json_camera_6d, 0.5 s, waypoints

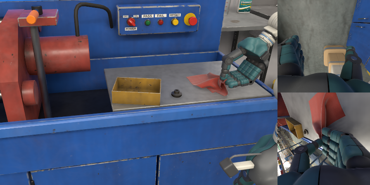R 342 -57 1067, -66 72 23, 75 57 34, 0, tips 0 -16 179, 43 5 182, 14 5 182, -14 5 182, -43 5 182. L 240 237 518, -1 89 46, -20 -45 87, 156, tips 0 97 180, 43 -93 183, 14 -93 183, -14 -93 183, -43 -93 183. Camera 495, 1 -89 -46
{"right": {"position": [0.342, -0.057, 1.067], "rotation": [-0.116, -0.398, 0.910, 0.745, 0.571, 0.345], "gripper": 0.000, "thumb": [0.000, -0.016, 0.179], "index": [0.043, 0.005, 0.182], "middle": [0.014, 0.005, 0.182], "ring": [-0.014, 0.005, 0.182], "little": [-0.043, 0.005, 0.182]}, "left": {"position": [0.240, 0.237, 0.518], "rotation": [-0.981, 0.084, -0.177, -0.196, -0.455, 0.869], "gripper": 0.156, "thumb": [0.000, 0.097, 0.180], "index": [0.043, -0.093, 0.183], "middle": [0.014, -0.093, 0.183], "ring": [-0.014, -0.093, 0.183], "little": [-0.043, -0.093, 0.183]}}

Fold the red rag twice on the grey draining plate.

{"right": {"position": [0.351, -0.044, 1.073], "rotation": [-0.139, -0.406, 0.903, 0.747, 0.556, 0.365], "gripper": 0.000, "thumb": [0.000, 0.000, 0.171], "index": [0.043, -0.001, 0.179], "middle": [0.014, -0.001, 0.179], "ring": [-0.014, -0.001, 0.179], "little": [-0.043, -0.001, 0.179]}, "left": {"position": [0.240, 0.237, 0.518], "rotation": [-0.981, 0.085, -0.177, -0.196, -0.454, 0.869], "gripper": 0.156, "thumb": [0.000, 0.097, 0.180], "index": [0.043, -0.093, 0.183], "middle": [0.014, -0.093, 0.183], "ring": [-0.014, -0.093, 0.183], "little": [-0.043, -0.093, 0.183]}}
